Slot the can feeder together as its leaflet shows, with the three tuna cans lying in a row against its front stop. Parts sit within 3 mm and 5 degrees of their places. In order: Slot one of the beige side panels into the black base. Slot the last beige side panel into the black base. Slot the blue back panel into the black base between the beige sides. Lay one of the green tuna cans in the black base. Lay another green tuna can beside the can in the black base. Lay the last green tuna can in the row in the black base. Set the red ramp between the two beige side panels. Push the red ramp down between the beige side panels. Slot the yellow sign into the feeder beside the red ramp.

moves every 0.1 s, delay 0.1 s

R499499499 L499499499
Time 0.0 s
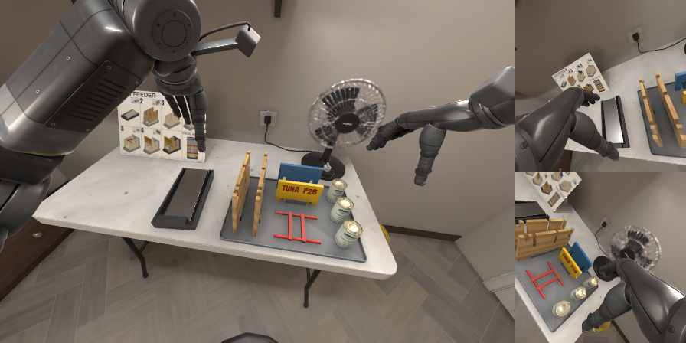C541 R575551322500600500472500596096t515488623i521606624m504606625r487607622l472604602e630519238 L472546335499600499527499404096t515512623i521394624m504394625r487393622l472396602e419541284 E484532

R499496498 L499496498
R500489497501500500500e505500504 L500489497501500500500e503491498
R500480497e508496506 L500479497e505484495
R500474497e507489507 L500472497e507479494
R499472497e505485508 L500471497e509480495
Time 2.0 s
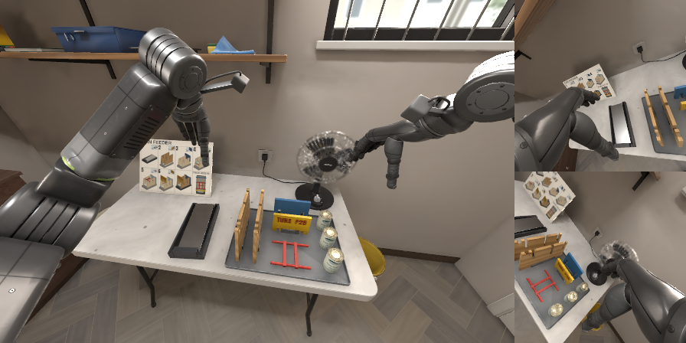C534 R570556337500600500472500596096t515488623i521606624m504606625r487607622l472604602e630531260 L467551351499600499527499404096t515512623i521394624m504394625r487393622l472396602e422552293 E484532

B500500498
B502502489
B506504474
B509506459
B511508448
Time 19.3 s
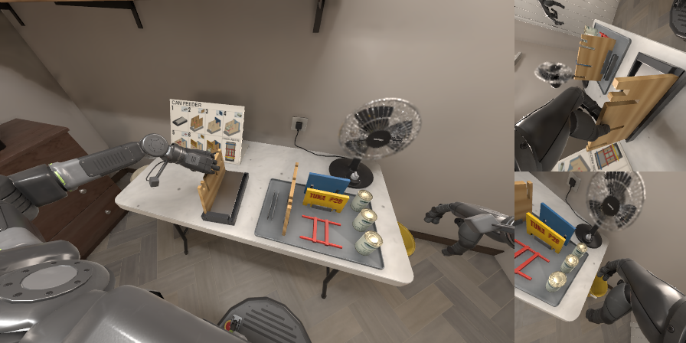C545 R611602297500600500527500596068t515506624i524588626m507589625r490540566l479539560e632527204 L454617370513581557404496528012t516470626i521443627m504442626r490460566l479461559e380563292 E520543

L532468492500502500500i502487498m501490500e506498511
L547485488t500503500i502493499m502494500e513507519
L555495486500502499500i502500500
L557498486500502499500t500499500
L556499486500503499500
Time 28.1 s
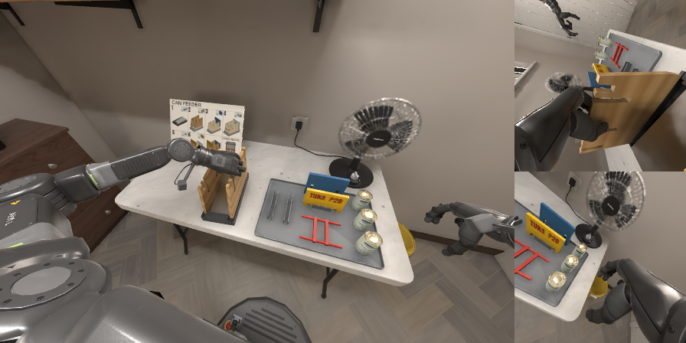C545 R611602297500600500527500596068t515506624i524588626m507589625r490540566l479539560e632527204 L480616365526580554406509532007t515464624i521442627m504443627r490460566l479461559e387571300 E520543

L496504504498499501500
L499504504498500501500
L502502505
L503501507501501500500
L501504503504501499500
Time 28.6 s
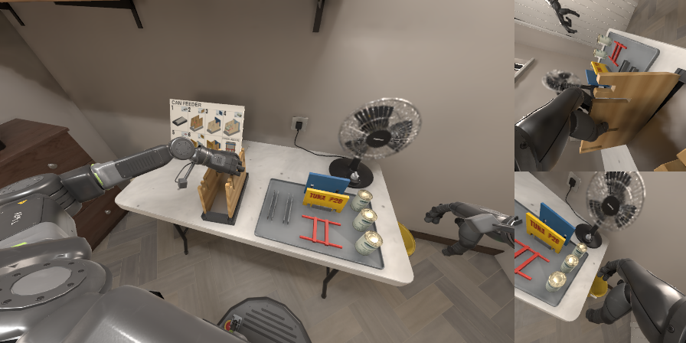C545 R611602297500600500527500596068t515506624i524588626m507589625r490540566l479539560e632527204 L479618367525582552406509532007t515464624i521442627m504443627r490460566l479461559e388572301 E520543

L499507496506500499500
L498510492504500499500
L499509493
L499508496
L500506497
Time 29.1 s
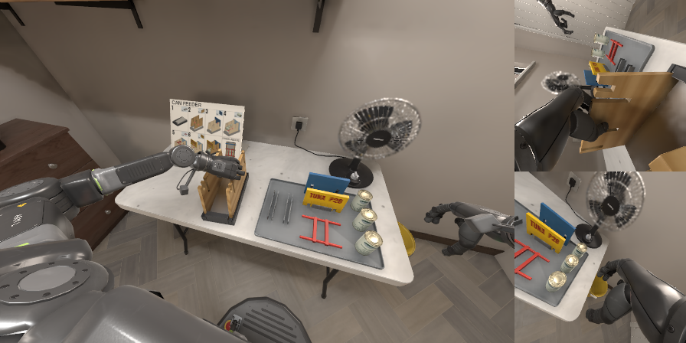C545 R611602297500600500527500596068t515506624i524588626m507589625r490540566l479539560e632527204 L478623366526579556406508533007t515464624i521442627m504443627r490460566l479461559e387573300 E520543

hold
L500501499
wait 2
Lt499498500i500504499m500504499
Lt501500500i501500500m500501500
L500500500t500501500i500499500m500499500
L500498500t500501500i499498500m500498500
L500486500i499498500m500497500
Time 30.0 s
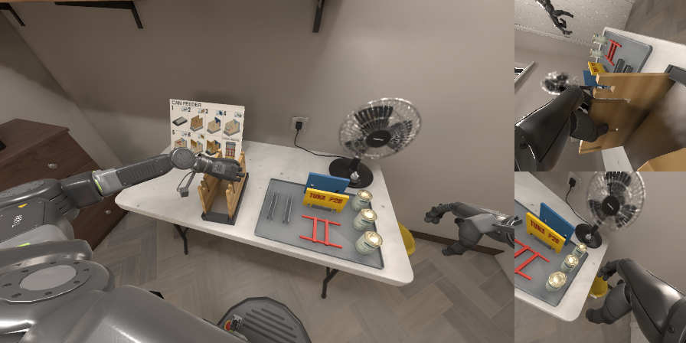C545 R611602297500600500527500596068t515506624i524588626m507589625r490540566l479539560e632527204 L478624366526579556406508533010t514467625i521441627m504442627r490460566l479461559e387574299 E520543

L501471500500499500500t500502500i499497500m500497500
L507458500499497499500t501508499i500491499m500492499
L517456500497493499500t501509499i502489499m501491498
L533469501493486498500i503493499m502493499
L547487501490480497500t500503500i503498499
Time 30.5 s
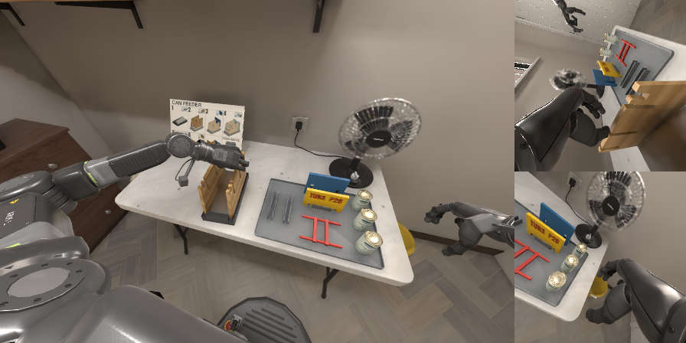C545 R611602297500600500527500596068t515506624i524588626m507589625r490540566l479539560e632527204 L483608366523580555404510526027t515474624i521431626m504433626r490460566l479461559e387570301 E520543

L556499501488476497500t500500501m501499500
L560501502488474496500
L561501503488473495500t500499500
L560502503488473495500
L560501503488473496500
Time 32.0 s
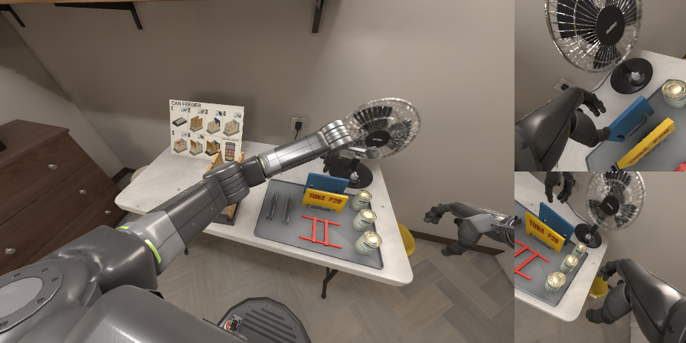C545 R611602297500600500527500596068t515506624i524588626m507589625r490540566l479539560e631527204 L567613368498600503458501409028t515475624i524432625m506431626r490460566l479461559e480582321 E520543

L509518500e512491498
L500512500e502498500
L498505500500500500500
hold
hold
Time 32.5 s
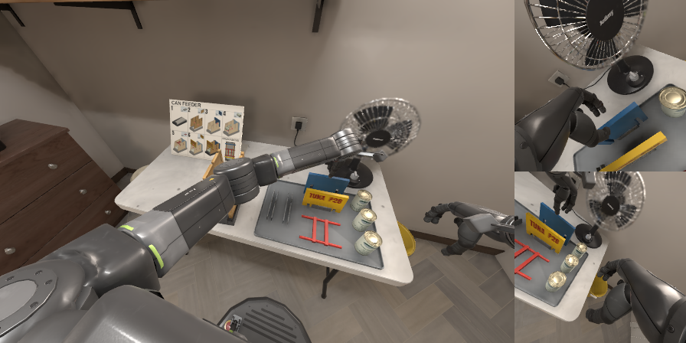C545 R611602297500600500527500596068t515506624i524588626m507589625r490540566l479539560e632526204 L572619368499600499465499406028t515475624i524432625m506431626r490460566l479461559e487577320 E520543

hold
hold
hold
L497499499
L497499499
hold
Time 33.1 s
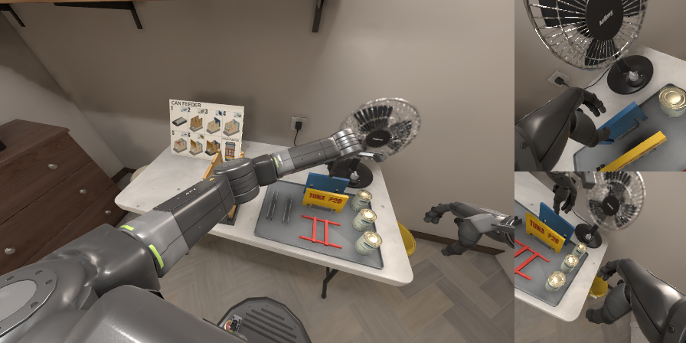C545 R611602297500600500527500596068t515506624i524588626m507589625r490540566l479539560e631527204 L571619368499600499464499407028t515475624i524432625m506431626r490460566l479461559e487577320 E520543

hold
L499508499e501499500
L499517499500499500500e501499500
L499523499e500500499
L499522499e501500500
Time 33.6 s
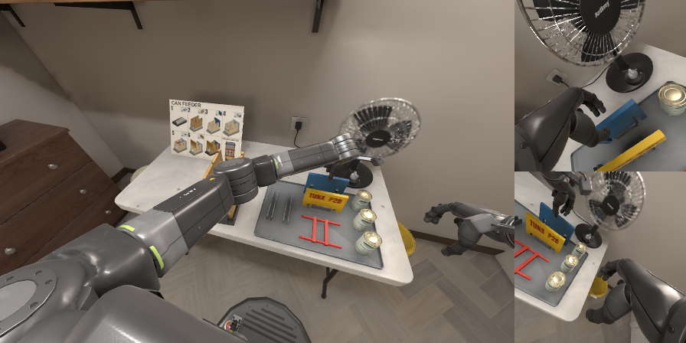C545 R611602297500600500527500596068t515506624i524588626m507589625r490540566l479539560e631526204 L571624368498600499465499406028t515475624i524432625m506431626r490460566l479461559e487577320 E520543

L499519498e501500499
L499514499e501501498
L499507500e501500498
L499502499
hold
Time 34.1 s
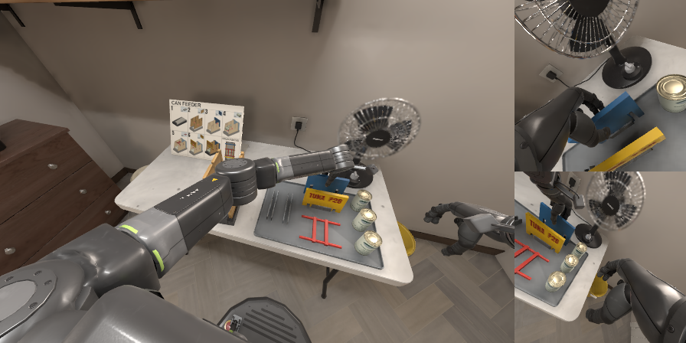C545 R611602297500600500527500596068t515506624i524588626m507589625r490540566l479539560e631527204 L571632367499600499465499406028t515475624i524432625m506431626r490460566l479461559e487577320 E520543

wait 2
Lt501487500i498506500m498506501
hold
Li498506500m498506501
Li499506500m500508499
Li499506500m500508499
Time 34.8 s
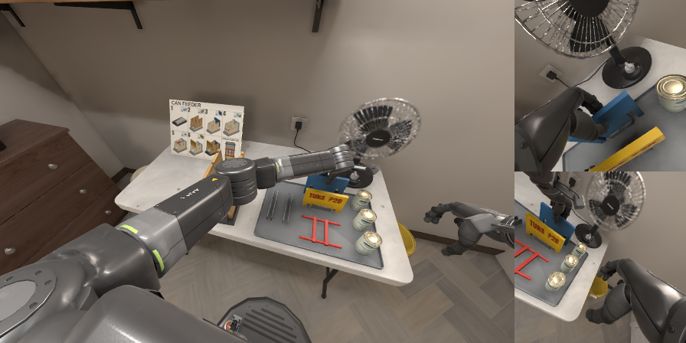C545 R611602297500600500527500596068t515506624i524588626m507589625r490540566l479539560e631527204 L571632367499600499465499406012t516464624i522437625m504437627r490460566l479461559e487577320 E520543

Lt500497500
Lt500493499i500506500m500507498
Lt500490497i500506499m501508496
Lt500488496i500507499m501510495
Lt499488496i500509498
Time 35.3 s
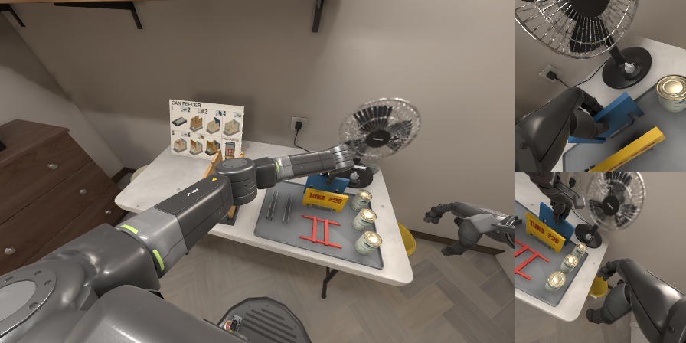C545 R611602297500600500527500596068t515506624i524588626m507589625r490540566l479539560e631527204 L571632367499600499465499406008t516465625i521441627m504443626r490460566l479461559e487577320 E520543

Lt499486495m500511494
hold
hold
R496500501 L498491500e499493503
R494501503 L498482500e498484506
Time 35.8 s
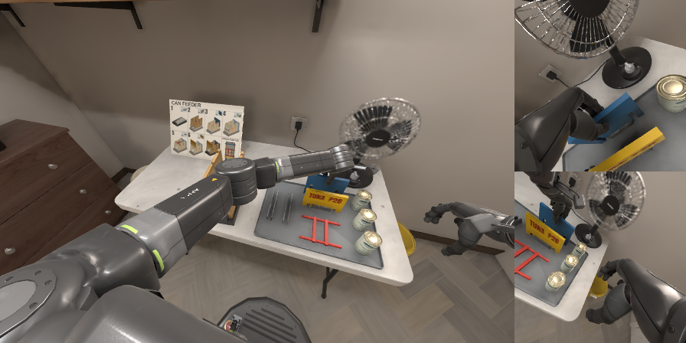C545 R611602297500600500527500596068t515506624i524588626m507589625r490540566l479539560e631527204 L571632367499600499465499406007t516466625i522443627m503445625r490460566l479461559e487577320 E520543

R492503504 L499472500e497474508
R490503505 L497467500500500499500e496474509
R488505506 L490459502e489476511
R487506507501499500500 L481453504e481477514
R486508508 L467457508500499500500
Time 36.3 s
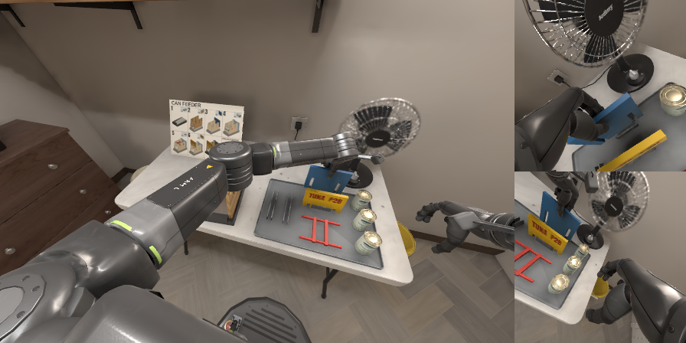C545 R607604299500600499527501596068t515506624i524588626m507589625r490540566l479539560e631524210 L570619368499600500465499406007t516466625i522443627m503445625r490460566l479461559e484567324 E520543

R485508509 L455466511500498500500
R485507509 L448472513499498500500
R485508509 L446474514499498500500
R486509508 L447474514500498501500
R487510508 L447473514500498501500
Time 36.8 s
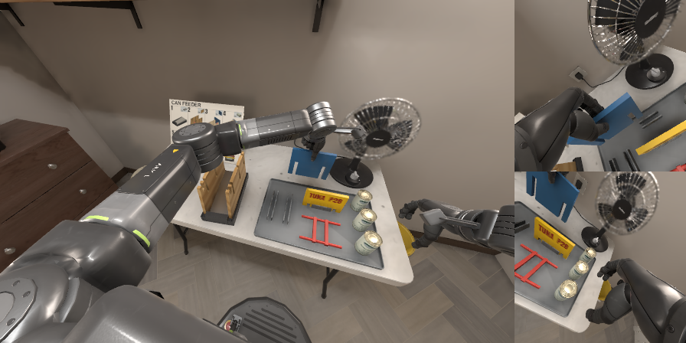C546 R601609303500600500526500597068t515506624i524588626m507589625r490540566l479539560e631523220 L549602373500600499468499405007t516466625i522443627m503445625r490460566l479461559e463561331 E520543

R488510507 L448474513500498500500
R489512507 L447474513499498500500
R490513506 L447476513499498500500
R492514504 L446477513
R494513502500499500500 L445480513500499500500e457492493
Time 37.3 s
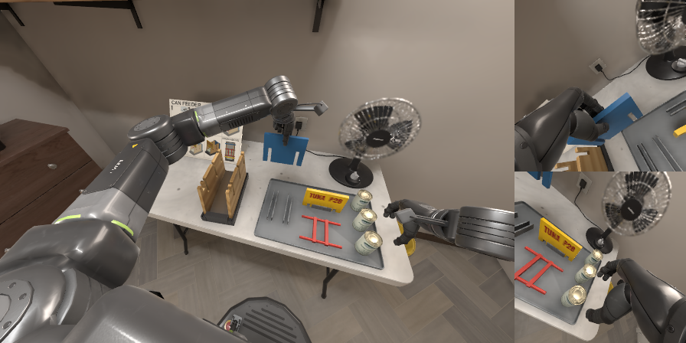C546 R595615307500600500526500597068t515506624i524588626m507589625r490540566l479539560e630525230 L523589380499600499471499404007t516466625i522443627m503445625r490460566l479461559e441557333 E520543

R495512502 L444482513500499500500e458492491
R497511501 L443487513e460495489
R498511500e499504509 L442493514e461499487
R499510499e498501508 L443497515e463500485
R499509499e497501509 L444499515
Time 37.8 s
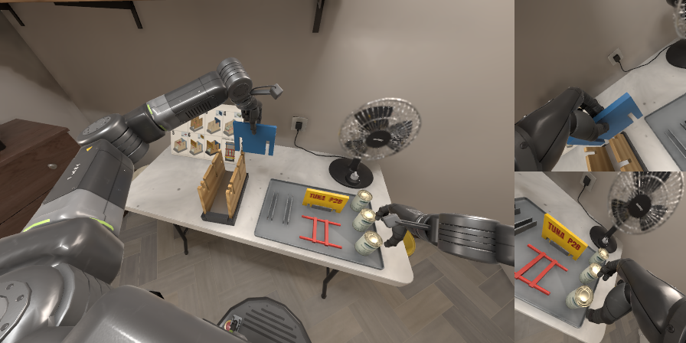C545 R594622309500600500525500597068t515506624i524588626m507589625r490540566l479539560e630528235 L495583387500600499472499404007t516466625i522443627m503445625r490460566l479461559e420555328 E520543

R500506499e498501506 L447499513500499500500
R500504499 L454500510
R500504499 L470504506
R500503499 L484507503
L494505501
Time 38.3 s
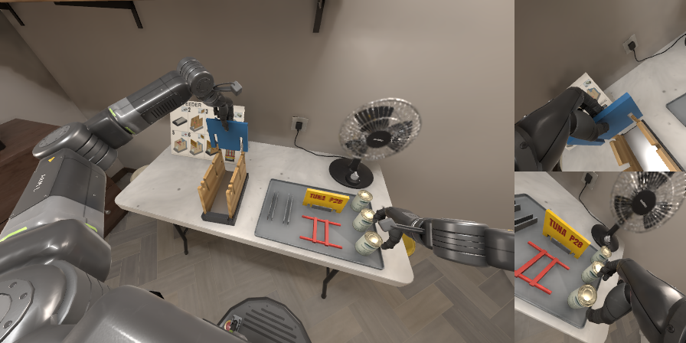C545 R594626309500600500525500597068t515506624i524588626m507589625r490540566l479539560e630529238 L471583393500600499473499404007t516466625i522443627m503445625r490460566l479461559e407555321 E520543

L498501500
hold
hold
R500499499
hold
L501498499
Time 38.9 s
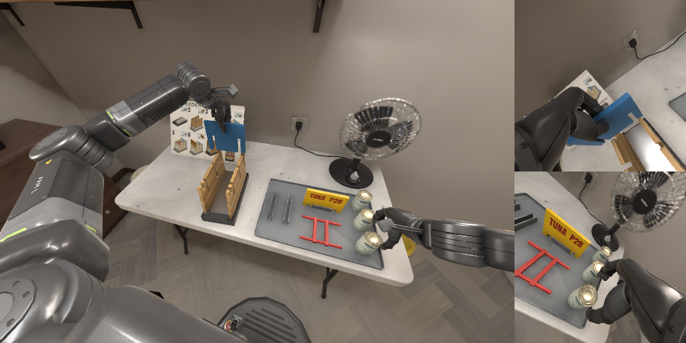C545 R594626309500600500525500597068t515506624i524588626m507589625r490540566l479539560e630529238 L470585394500600499473499404007t516466625i522443627m503445625r490460566l479461559e405556320 E520543

R501500499 L502498498
hold
hold
hold
L501497499500501499500
L502496499499502498500
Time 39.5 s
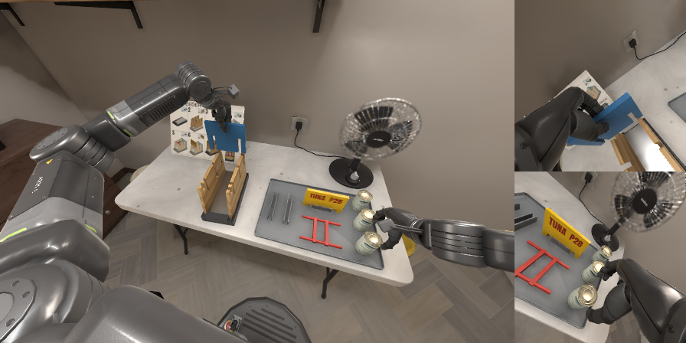C545 R594626309500600500525500597068t515506624i524588626m507589625r490540566l479539560e630530238 L470585394500600499473499404007t516466625i522443627m503445625r490460566l479461559e406556320 E520543

L501496500499501497500
L501497500499501497500
hold
hold
hold
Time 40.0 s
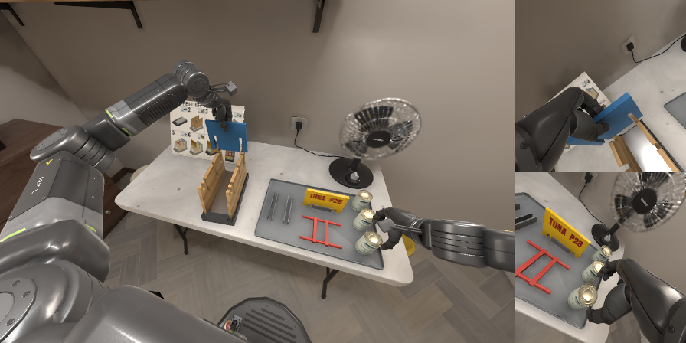C545 R594626309500600500525500597068t515506624i524588626m507589625r490540566l479539560e630530238 L471585394504600497471499404007t516466625i522443627m503445625r490460566l479461559e406556320 E520543

L499499499
R500500499 L499501498501499500500
L500503498
L500506499
L500513499
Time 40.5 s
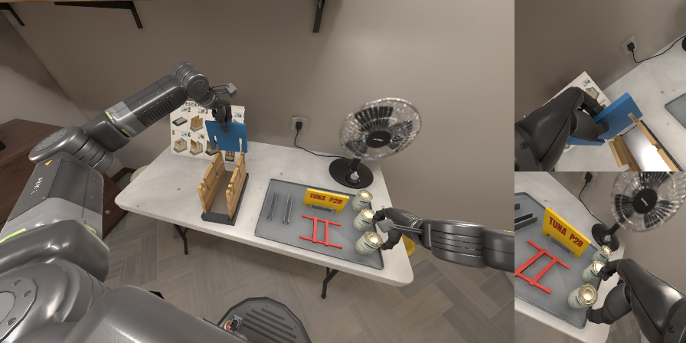C545 R594627309500600500525500597068t515506624i524588626m507589625r490540566l479539560e630530238 L471585394504600498472499404007t516466625i522443627m503445625r490460566l479461559e405557319 E520543

L500520499
L500524499
L499524499
L500523499
L500521499
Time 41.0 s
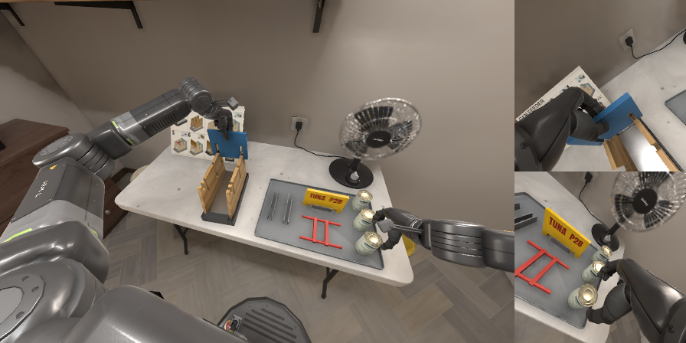C545 R594627309500600500525500597068t515506624i524588626m507589625r490540566l479539560e630530238 L471596394504600498472499404007t516466625i522443627m503445625r490460566l479461559e404561319 E520543

L500519498
R500500499 L500516499
R500508499500501500500 L500515499
R500516499e499508510 L500515500
R500522499e497508515 L500519499
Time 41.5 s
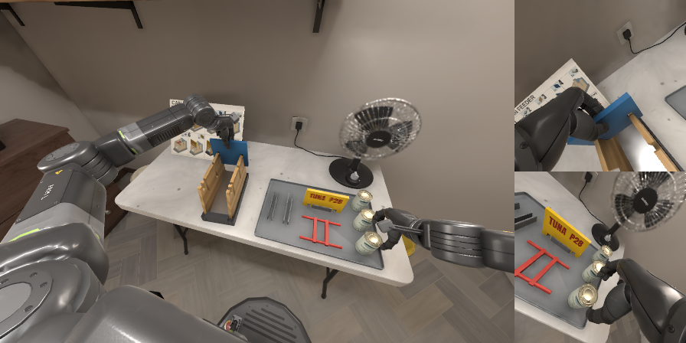C545 R594628309500600500526500597068t515506624i524588626m507589625r490540566l479539560e630531239 L471606394504600498472499404007t516466625i522443627m503445625r490460566l479461559e404564318 E520543

R500521499e498510512 L500521499
R500518499e499511509 L500522498e500505499
R501513498e499509506 L500522498e501504500
R501506499e500504503 L499518499
Re500503501 L499517499
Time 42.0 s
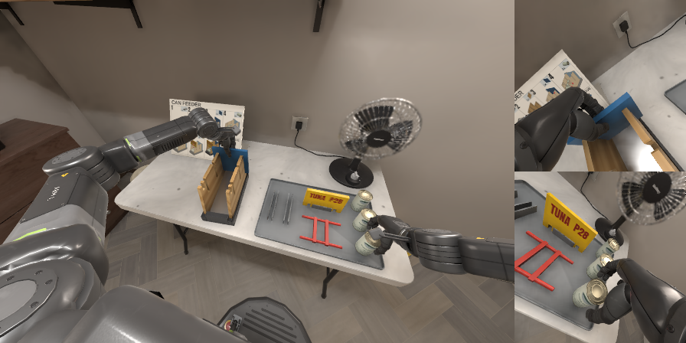C546 R594637309500600500526500597068t515506624i524588626m507589625r490540566l479539560e629535244 L471617394504600498472499404007t516466625i522443627m503445625r490460566l479461559e404567317 E520543

L500509499
hold
Lt498494499m501499501
Lt498491498m502498502
Lt498487497m502497502
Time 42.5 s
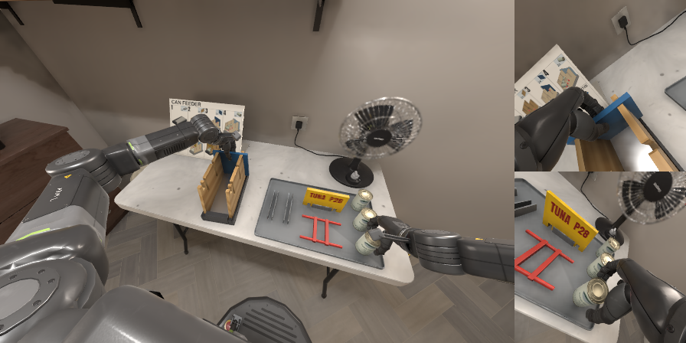C546 R594638309500600500526500597068t515506624i524588626m507589625r490540566l479539560e629535244 L471621394504600498472500404008t515467625i522443627m503445625r490460566l479461559e404568317 E520543

R499500500t500506500i500495500m500494500e498498504 Lt499493498i500504499m500499500
R498501502t500512500i500490500m500489500e496498508 Lt501500500i500501500m499502499
R498501502500501500500t500512500i500489500m500488500e496498508 L500500500t500502500i500499500m498502499
Rt500511500i500489500m500489500 Lt500502500m499500499
Rt500504499i500499499m500499499r500500499 L500492499t500502500i499498500m499498499
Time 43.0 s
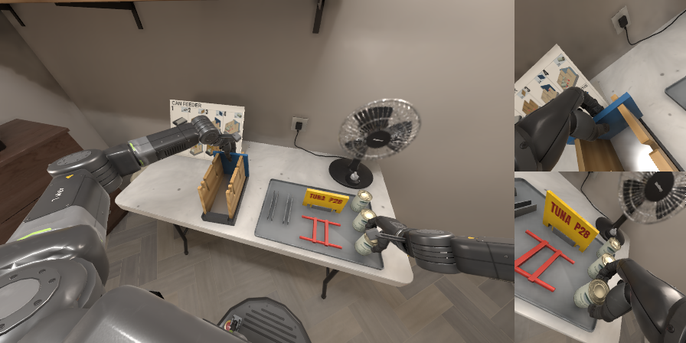C545 R594639310500600500527500596049t515515624i524579626m507578625r490540566l479539560e628535247 L471622394504600498472499404010t515468626i522442627m503444626r490460566l479461559e404569317 E520543

Rt501517497i499495499m499495498r500500497l500500498 L500478498t500503499i499497499m500497499
Rt502529493i498490498m499489496l501500497 L501462498499501499500t500507499i499490499m500491500
Rt503529493i498487498m499487496r500500497 L503452496498501498500t500510499i501490498m502486500
Rt502530492i499482497m500483495r500500497l501501497 L509454492496502494500t500514499i501486499m502482500
Rm500482495r500500497 L516464485493505490500t500516499i502483499m502481500
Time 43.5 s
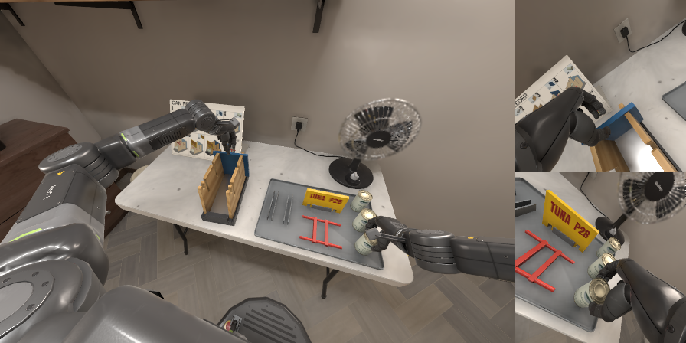C545 R594639309500600500527500596046t515518624i523579625m506578625r490540563l479539557e628535247 L472607393506600496471498404029t515476625i522433626m504432625r490460566l479461559e404565318 E520543

Rt502530492r500500497l501501498 L520476481490507487500t500514500i501484500m502485501
Rm500483496r500500497l500500498 L522484481489507486500t500508500m501492500
R500492499 L523489481489506485500m501497500
R500480499i498484497m500484496r500501497l500500498 L523491480489506485500
R500466499 L522491480489507485500
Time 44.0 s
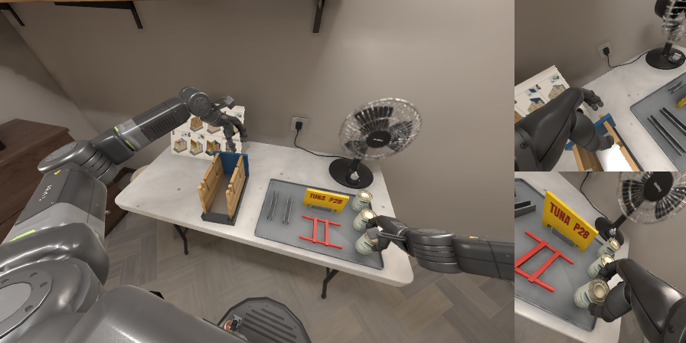C545 R594637309500600500527500596045t515517624i525577625m507577625r490540559l479540553e628535246 L483597384527594478460490409061t515491624i523415625m506415625r490460566l479461559e404564318 E520543

R500454499 L522491480490507485500
R498447500t502532491r499501499l500501499e489456484 L521492481490506486500e503505501
R494447502e488460484 L519493483491505488500
R487453505e489472490 L515494487493504490500
R480462508r500501499l500501499e493484496 L510495491495503493500
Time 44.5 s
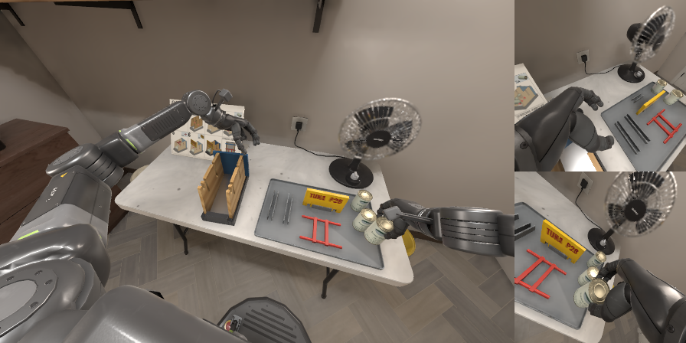C546 R592614310500600500527500596045t515517624i524577625m507577625r490541557l478541552e625517239 L494593374544580459447486416062t515491624i523415625m506415625r490460566l479461559e405566318 E520543

R480473508e496493502 L506497495497502496500
R484481506e500502502 L502498497
R490488503e502504501
hold
hold
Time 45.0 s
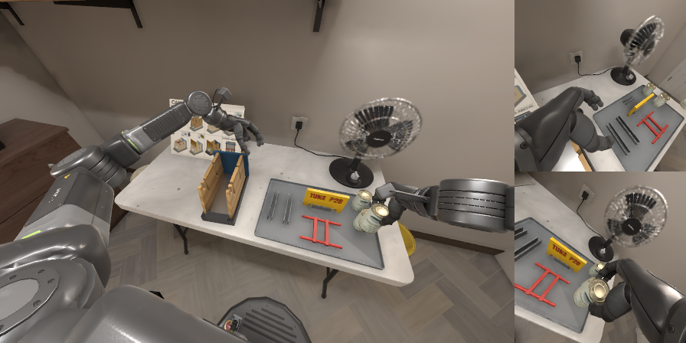C546 R585604313500600500527500596045t515517624i524577625m507577625r490542556l478542551e623514238 L496592372547576455445486418062t515491624i523415625m506415625r490460566l479461559e406568318 E520543

Rt502531492r500501500
L500499499
B501500501
B504501511
B510502528
Rt502530492i498485497 B515503542
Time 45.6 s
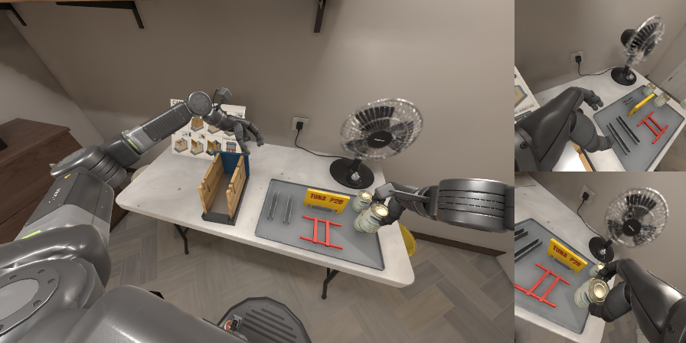C545 R585604313500600500527500596045t515517624i524577625m507577625r490543556l478542551e623515239 L496592373547576455445486418062t515491624i523415625m506415625r490460566l479461559e406568319 E520543

B517504547
B514504539
B508502521
hold
hold
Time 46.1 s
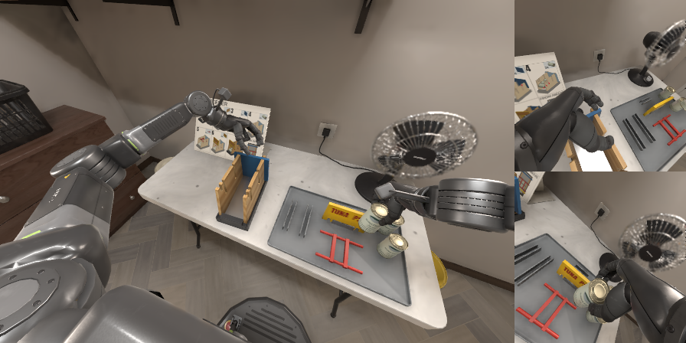C546 R585604313500600499527501596045t515517624i524577625m507577625r490543556l478542551e623514237 L496593372547576455445486418062t515491624i523415625m506415625r490460566l479461559e406568317 E520543

hold
hold
hold
hold
hold
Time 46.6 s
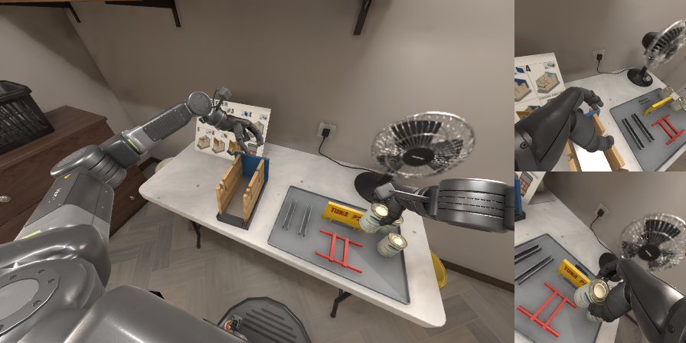C545 R585604313500600500527500596045t515517624i524577625m507577625r490543556l478542551e623515239 L496592372547576455445486418062t515491624i523415625m506415625r490460566l479461559e406568319 E520543

hold
hold
hold
R490491500500496500500 L510498492497503496500t500501500
R479484501500493500500 L522498483493506492500t500506500i501494500m500494500
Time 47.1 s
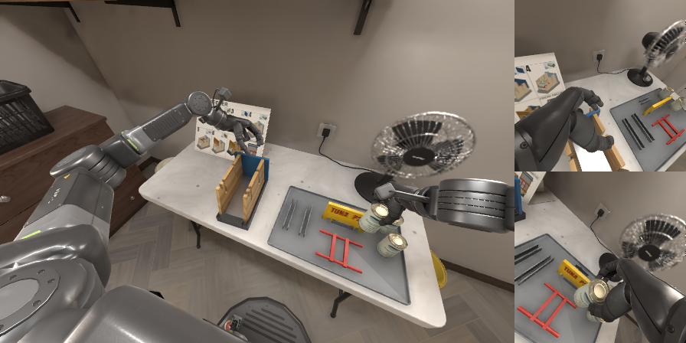C545 R585604313500600500527500596045t515517624i524577625m507577625r490543556l478542551e623515238 L496592372547576455445486418062t515491624i523415625m506415625r490460566l479461559e406568319 E520543

R467475502500489500500e493492505 L533497474490509488500t500508500i501492500m500492500
R461471503500486500500e494494506 L539497469488510485500
R458468503500485500500e495496507 L543496467486511483500i500497500
R459467503501485500500e491492508 L544497467486512483500
R462470503500487501500e494497509 L544497466486512483500
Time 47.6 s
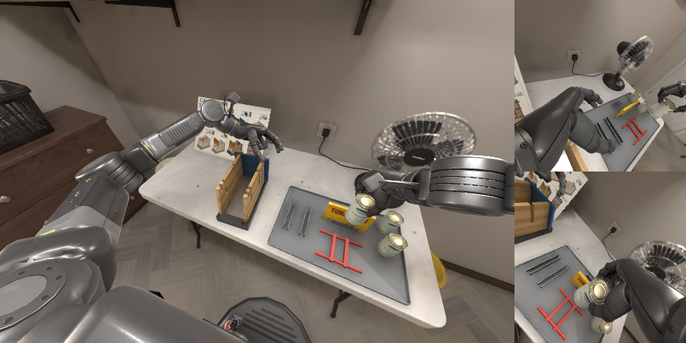C545 R569592315500600500508500600045t515517624i524577625m507577625r490543556l478542551e620511241 L513590360553556436430486430077t515499624i524407625m506407625r490460566l479461559e413575321 E520543

R468474503500489501500e494497509 L544497466486512484500
R476482501500492501500e494497508 L544497466486511484500
R485488500500494500500 L543497467486511484500
R492493499 L540498467488509486500
R497496499 L536499466491508488500
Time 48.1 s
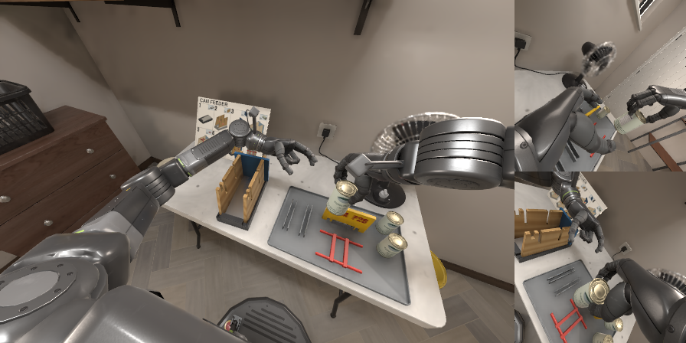C546 R554582316500600500490500600045t515517624i524577625m507577625r490543556l478542551e616508245 L535588342549523416414493449078t515500624i524407625m506407625r490460566l479461559e431589322 E520543

L529500467494505492500
L523500468496503495500e512512495
L518501468
L515501469
L511501474
